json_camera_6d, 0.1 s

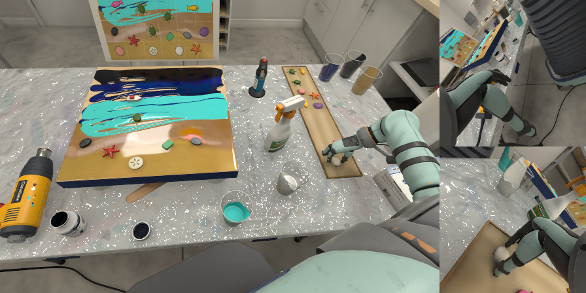R 367 45 709, -7 56 82, -100 -10 -2, 32, tips 10 -7 104, 15 40 104, 5 37 63. L -587 346 349, 1 60 80, -66 61 -45, 81, tips 13 16 100, 18 -95 101, 3 -95 102. Base. Head -25 50. Camera 611, 5 -56 -83
{"right": {"position": [0.367, 0.045, 0.709], "rotation": [-0.070, 0.822, -0.565, -0.995, -0.097, -0.017], "gripper": 0.032, "thumb": [0.010, -0.007, 0.104], "index": [0.015, 0.040, 0.104], "middle": [0.005, 0.037, 0.063]}, "left": {"position": [-0.587, 0.346, 0.349], "rotation": [0.755, 0.520, -0.399, -0.655, 0.607, -0.450], "gripper": 0.081, "thumb": [0.013, 0.016, 0.100], "index": [0.018, -0.095, 0.101], "middle": [0.003, -0.095, 0.102]}, "base": [0.000, 0.000, 0.000], "head": [-0.435, 0.874]}

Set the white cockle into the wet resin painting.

{"right": {"position": [0.367, 0.045, 0.709], "rotation": [-0.071, 0.822, -0.566, -0.995, -0.097, -0.017], "gripper": 0.029, "thumb": [0.010, -0.003, 0.104], "index": [0.015, 0.040, 0.105], "middle": [0.005, 0.037, 0.063]}, "left": {"position": [-0.587, 0.346, 0.349], "rotation": [0.755, 0.519, -0.400, -0.655, 0.607, -0.449], "gripper": 0.081, "thumb": [0.013, 0.017, 0.100], "index": [0.018, -0.095, 0.101], "middle": [0.003, -0.095, 0.102]}, "base": [0.000, 0.000, 0.000], "head": [-0.432, 0.873]}
